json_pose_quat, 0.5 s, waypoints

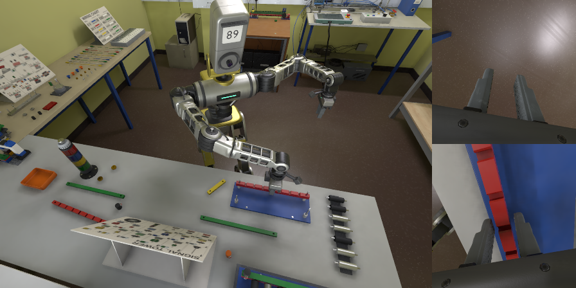R 495 79 826, 0 0 -100, 86 -51 0, 28. L 200 499 927, 0 0 -100, -90 43 0, 29. Base. Camera 874 -273 1665, -65 17 -74, 29 96 -4
{"right": {"position": [0.495, 0.079, 0.826], "rotation": [0.002, 0.868, 0.497, -0.001], "gripper": 0.028}, "left": {"position": [0.200, 0.499, 0.927], "rotation": [0.001, 0.532, -0.847, 0.001], "gripper": 0.029}, "base": [0.000, 0.000, 0.000]}

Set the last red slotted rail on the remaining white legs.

{"right": {"position": [0.488, 0.054, 0.856], "rotation": [0.001, 0.868, 0.497, -0.002], "gripper": 0.027}, "left": {"position": [0.201, 0.499, 0.927], "rotation": [-0.001, 0.532, -0.847, 0.000]}}
